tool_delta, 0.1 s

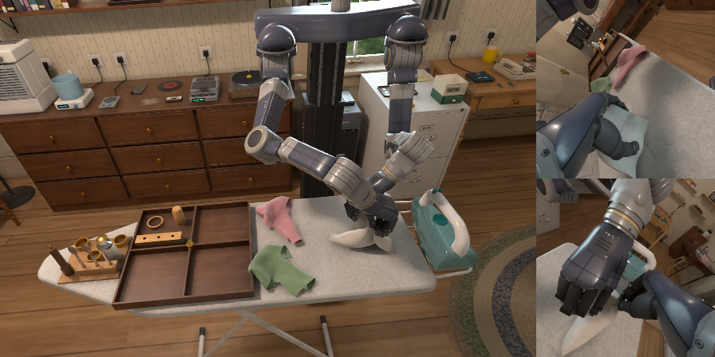R 255 658 585, 0 100 7, 99 0 11, 0, tips 17 44 125, 22 57 126, 4 50 125, -13 47 122, -28 49 109. L 253 697 669, 2 98 -17, 100 -1 4, 56, tips 15 -11 124, 21 -82 125, 4 -82 125, -13 -83 121, -28 -85 109. Base. Camera 1649, -3 64 77, 100 5 0

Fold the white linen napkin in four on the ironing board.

R500500500500500500501t501523490i498487495m500495497r500500500l500500501 L503501491501499498499t500500500i500500500m500500500r500500500l500500500 B500500500
